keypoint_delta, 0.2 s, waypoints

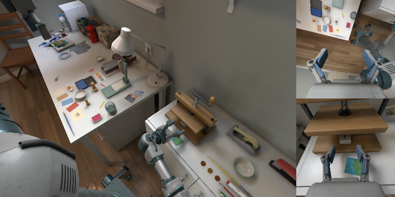R 119 705 365, 72 42 55, 60 1 -80, 60. L -408 246 521, 0 100 0, 76 0 -65, 96. Base. Camera 752, -4 78 63, 100 5 0

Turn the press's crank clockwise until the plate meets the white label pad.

R479416488521520456470520518 L500500500500501501500500501 B500500500
